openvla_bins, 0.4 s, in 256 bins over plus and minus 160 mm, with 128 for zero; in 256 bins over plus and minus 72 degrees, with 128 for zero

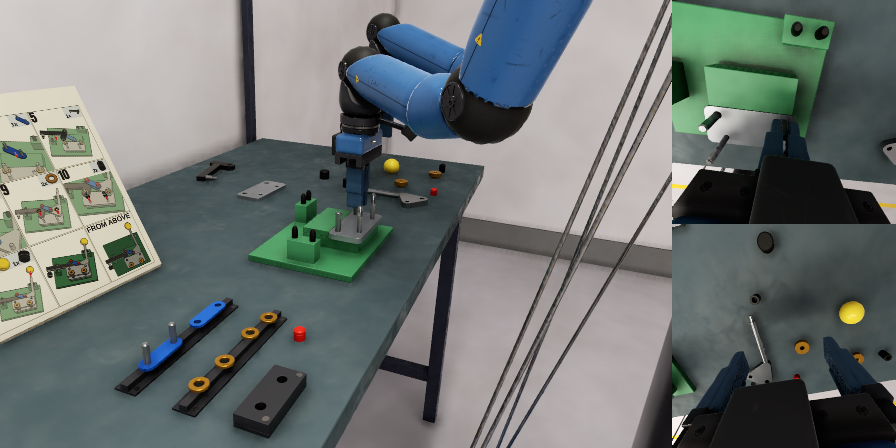R 96 -201 1202, -3 93 37, 42 -33 85, 94. L 38 -44 942, -3 93 37, 43 -33 84, 9. Base. Camera 379, 3 -93 -37

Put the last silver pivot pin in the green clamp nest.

128 128 128 128 128 128 255 129 128 128 128 128 128 97 128 128 128
